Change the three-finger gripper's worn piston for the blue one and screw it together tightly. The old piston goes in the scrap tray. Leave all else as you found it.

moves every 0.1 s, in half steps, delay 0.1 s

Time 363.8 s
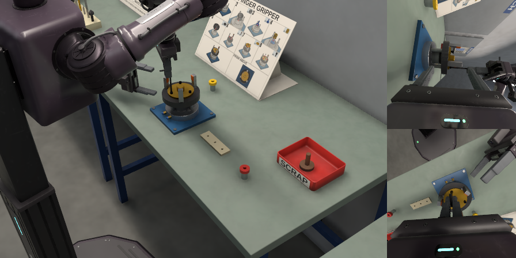C539 R472699562500600500495500600005e502605499 L458716579589500454500400500086e348655619

R501502502500616500500e498502507
R502502501500616500500e500506506
R504502501500616500500e497502505
R504502501500616500500e499500502
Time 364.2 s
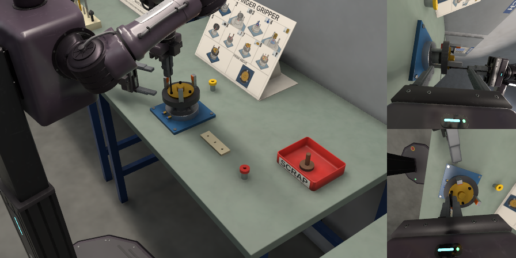C539 R472699563500600500574500567005e502605500 L458716579589500454500400500086e348655619

R506502498500616500500e497498503
R505502496500616500500
R505500496500608500500e508518500
R503494495500568500500
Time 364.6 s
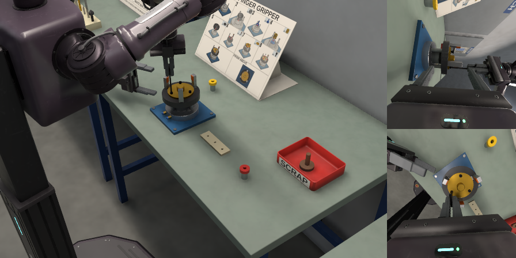C539 R473699564500600500599500486005e502606499 L458716579589500454500400500086e348655619

R501488496500516500500e504508499
R497488497502454499500e498496501
R493494498502406499500
R493498496499386498500
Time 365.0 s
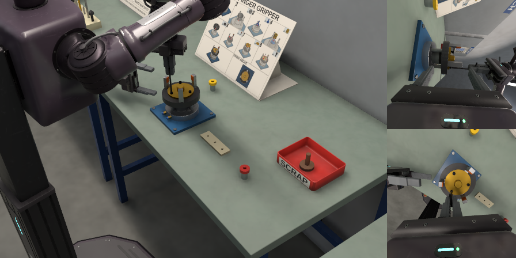C539 R473698564500600500600500492005e502605499 L458716579589500454500400500086e348655619

R495498495499384498500
R496498495500386500500e486474502
R496498493500384500500
R497498490500384500500e484472501
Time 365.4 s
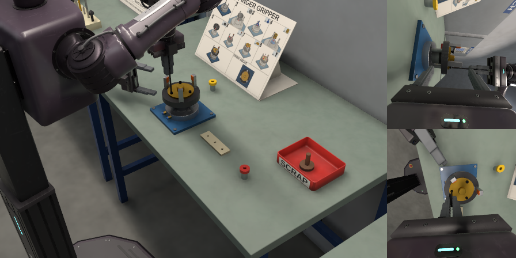C539 R472698563500600500570500572005e499600499 L458716579589500454500400500086e348655619

R498500492500384500500e484472501
R500498492500384500500e484474501
R500498492500384500500e484474501
R502500491500384500500e484474501
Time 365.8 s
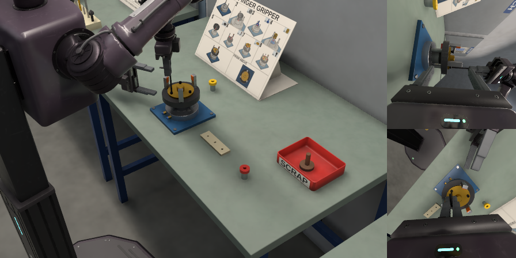C539 R472698562500600500488500599005e496593499 L458716579589500454500400500086e348655619

R502500491500384500500e482474501
R502498493501384502500e479474500
R505498495501384502500
R505498496502384499500
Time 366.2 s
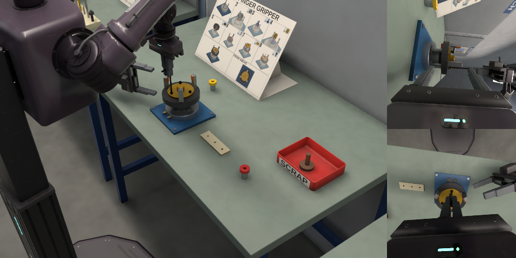C539 R472698561500600500416500554005e491588499 L458716579589500454500400500086e348655619

R505498496502384499500
R505498496500384500500
R506498498500384500500e491494507
R504498501500384500500e509512504
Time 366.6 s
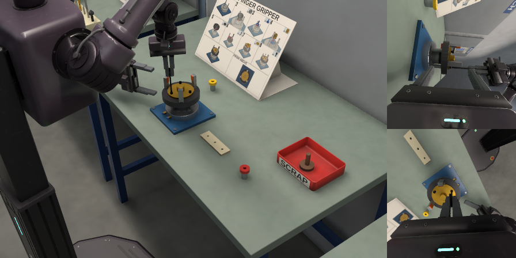C539 R474698561500600500405500469005e488584499 L458716579589500454500400500086e348655619

R504500501500384500500e511514503
R504500501500384500500e504508505
R502498501500384500500e502506506
R499498502500382500500
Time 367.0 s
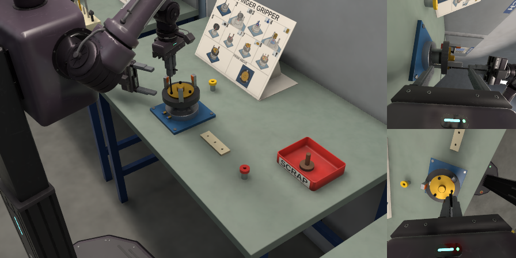C539 R475698562500600500464500407005e489586499 L458716579589500454500400500086e348655619

R499498502500392500500
R500500500500432500500
R499504498
R501506496
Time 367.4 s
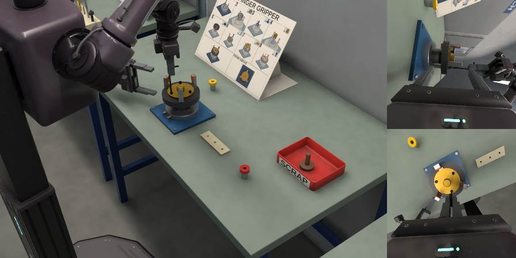C539 R474698563500600500526500403005e486583501 L457716579589500454500400500086e348655619

R501508496
R499506496502500499500
hold
R499500498500500500500
